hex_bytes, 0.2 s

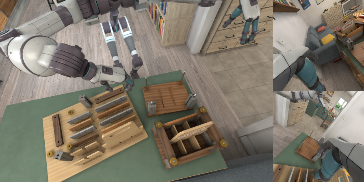R -121 508 314, 0 100 0, 99 0 12, 53, tips 22 21 153, 33 95 154, 9 95 154. L 478 477 605, 1 100 0, -34 0 94, 119, tips 21 14 152, 30 -130 154, 6 -130 154. Camera 1523, -6 86 50, 100 7 0

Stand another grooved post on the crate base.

8AA5768B17FA7F983B8D08008008008008008008008008008027FF800800800801000800800800800800800800800800
